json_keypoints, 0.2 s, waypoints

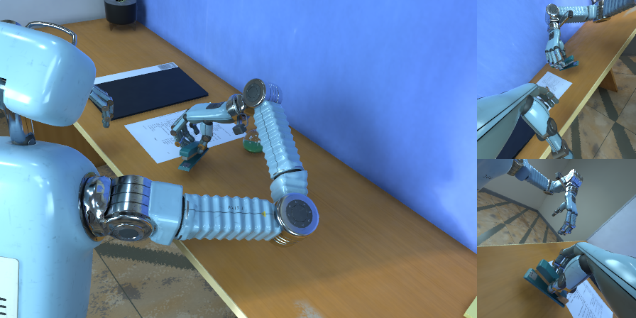R 508 -231 71, 0 0 -100, 28 96 0, 20, tips 16 70 127, 25 106 128, 7 107 128, -11 107 122, -28 102 106. L 501 60 105, -8 16 -98, -45 87 18, 108, tips 16 -23 126, 25 -155 127, 6 -155 127, -11 -156 122, -28 -156 103. Camera -467 -413 750, 81 5 -58, 13 -99 9
{"right": {"points": [507.8, -230.7, 191.5, 502.5, -250.2, 71.5, 513.6, -211.6, 71.5], "thumb": [15.5, 69.8, 127.1], "index": [25.4, 106.1, 127.7], "middle": [7.2, 106.8, 127.6], "ring": [-11.2, 106.7, 122.4], "little": [-28.1, 102.2, 106.2]}, "left": {"points": [510.5, 41.4, 223.4, 472.0, 116.2, 116.6, 530.1, 4.4, 94.0], "thumb": [16.1, -22.9, 126.3], "index": [24.8, -155.2, 127.3], "middle": [6.5, -155.2, 127.3], "ring": [-11.3, -155.9, 122.4], "little": [-27.9, -155.8, 103.1]}}

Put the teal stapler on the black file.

{"right": {"points": [524.8, -220.0, 221.1, 521.1, -232.1, 101.1, 528.7, -208.1, 101.1], "thumb": [17.2, 86.5, 121.8], "index": [23.9, 94.9, 125.4], "middle": [6.7, 99.3, 125.9], "ring": [-11.2, 104.8, 122.1], "little": [-28.0, 102.1, 106.1]}, "left": {"points": [510.7, 41.5, 223.2, 472.1, 116.3, 116.4, 530.2, 4.5, 93.8]}}
